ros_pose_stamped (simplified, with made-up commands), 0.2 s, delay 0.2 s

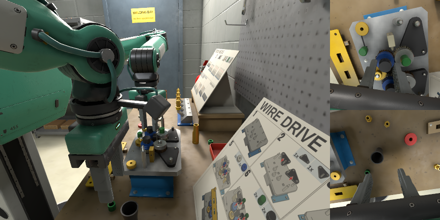R 534 -188 163, 0 0 -100, 21 -98 0, 48. L 496 89 132, 0 0 -100, 98 -17 0, 31. Base. Camera 693 -382 379, -27 90 -36, 96 27 -4
right_pose: {position: {x: 0.5343, y: -0.1876, z: 0.1628}, orientation: {x: -0.995, y: -0.104, z: 0.000, w: 0.000}}
right_gripper: {position: 0.0484}
left_pose: {position: {x: 0.4957, y: 0.0889, z: 0.1320}, orientation: {x: 0.766, y: 0.643, z: 0.002, w: 0.001}}
left_gripper: {position: 0.0308}
base: {forward: 0.0000, left: 0.0000, turn_left: 0.000}

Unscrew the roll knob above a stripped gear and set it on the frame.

right_pose: {position: {x: 0.5342, y: -0.1876, z: 0.1628}, orientation: {x: -0.995, y: -0.104, z: 0.000, w: 0.000}}
left_pose: {position: {x: 0.4960, y: 0.0892, z: 0.1325}, orientation: {x: 0.980, y: 0.199, z: 0.001, w: -0.003}}
base: {forward: 0.0002, left: -0.0002, turn_left: 0.000}
